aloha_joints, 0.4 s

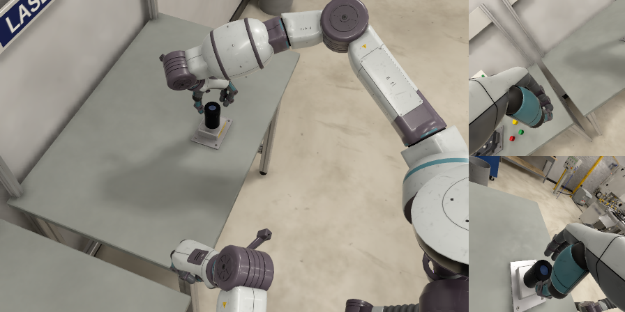R joints -31 138 43 80 103 -104 158, 751 -473 139, 0 0 -100, -68 -73 0, 62, tips 21 17 153, 30 99 155, 6 99 155. L joints 118 53 -71 132 67 -87 64, 618 111 233, 1 -1 -100, -98 22 -1, 0, tips 21 -51 153, 30 -66 154, 6 -64 154. Torso joints 393. Camera 479 463 1243, 11 -56 -82, -97 -25 4
[2.065, 0.925, -1.243, 2.296, 1.161, -1.520, 1.111, 0.00, 0.021, -0.051, 0.153, 0.030, -0.066, 0.154, 0.006, -0.064, 0.154, -0.538, 2.406, 0.754, 1.393, 1.796, -1.818, 2.757, 0.52, 0.021, 0.017, 0.153, 0.030, 0.099, 0.155, 0.006, 0.099, 0.155, 0.393]

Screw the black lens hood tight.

[2.064, 0.926, -1.243, 2.296, 1.161, -1.520, 1.110, 0.00, 0.021, -0.053, 0.153, 0.030, -0.064, 0.154, 0.006, -0.064, 0.154, -0.372, 2.388, 0.724, 1.524, 1.870, -1.898, 2.810, 0.52, 0.022, 0.016, 0.153, 0.031, 0.100, 0.155, 0.006, 0.099, 0.155, 0.393]
